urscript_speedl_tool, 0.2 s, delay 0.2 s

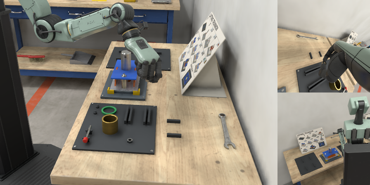R 40 514 1038, 2 100 -4, 62 -5 -79, 4, tips 23 39 128, 24 70 131, 8 54 76, -13 52 68. Base. Camera 1512, 1 47 88, 100 -1 0

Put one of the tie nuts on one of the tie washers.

speedl(in_tool([0.111, -0.073, -0.089, 0.00, 0.06, -0.70]), a=5)
rq_move(255)
set_thumb([0.000, 0.000, 0.000])
set_index([0.000, 0.000, 0.000])
set_middle([0.000, 0.000, 0.000])
set_ring([0.000, 0.000, 0.000])
set_base([0.000, 0.000, 0.00])
